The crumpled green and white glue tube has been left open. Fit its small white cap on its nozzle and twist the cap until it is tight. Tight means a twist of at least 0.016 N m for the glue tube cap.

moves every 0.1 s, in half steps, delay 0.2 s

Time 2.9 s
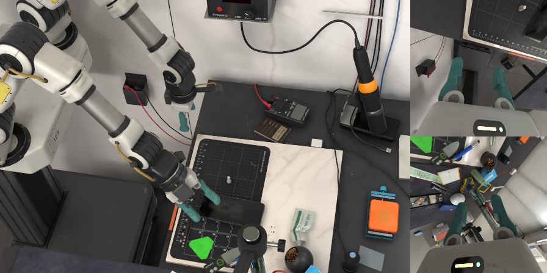C555 R483815416567566465575442532039e396726458 L466838491501600500479501402052e415733523

R561494524540544440494 L525528472498500497497
R563494526546542443500 L526528473
R564494527550540445494 L525528472499500498497
R564494527552538449500 L525528472
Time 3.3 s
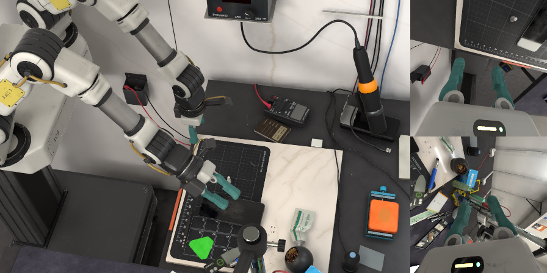C555 R495814421577549459552415495031e403732457 L471844486502600500480500402049e419740518

R564494527556538451494 L525528472499500498497
R562496529560536456500 L526528473
R562496529562536459494 L526528473498500497497
R561498527564538463500 L525528472
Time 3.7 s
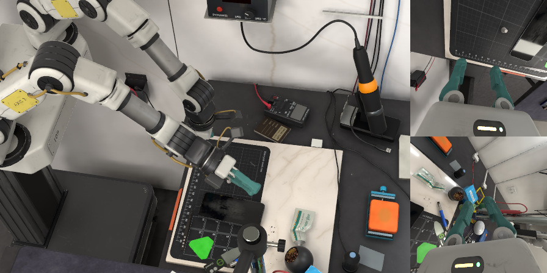C555 R510814427580540455510417445015e410739455 L477851479503600500480500402040e424749514

R560498525564540467496 L525526472499500498497
R558498526566542469500 L525526472
R558498526565544471500 L526528473501500497497
R555498526562544474500 L524528475
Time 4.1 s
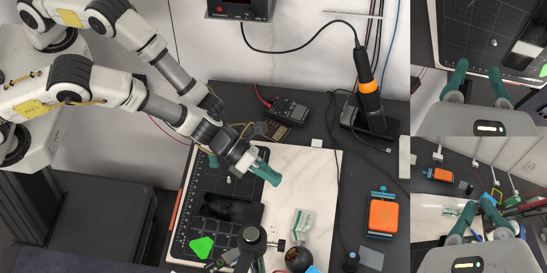C555 R523814432575544451473453416008e416749455 L483857473503600499480500402034e427759511

R550498525557542477492 L524524475498500497500
R539498520546536482500 L517520479
R529500515534528487500 L512514485
R517500511523518492500 L508508490
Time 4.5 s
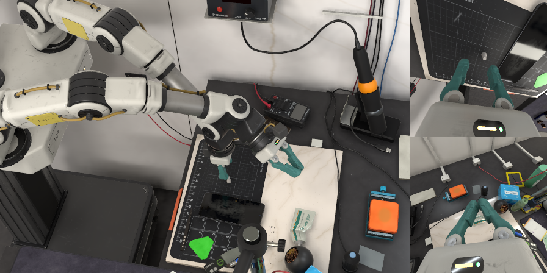C555 R532814436568552449447487416000e422763456 L487862468504600499480500402034e429770509

R506498506513510494500 L504504495499500498503
R501496502507504496500 L501500497499500498503
R499498503503502498500 L500498500499500498503
L498498501500500500503
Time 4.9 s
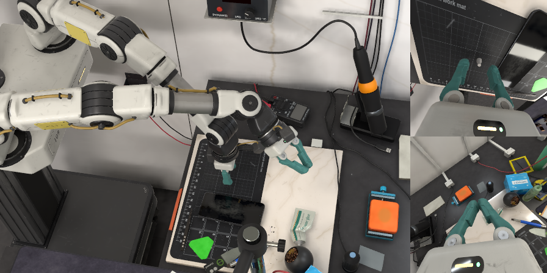C555 R535815437565556449439499421000e424771457 L489863466505600499480500402034e429774508

R497498502 L497500502500500500496
hold
hold
L498496501
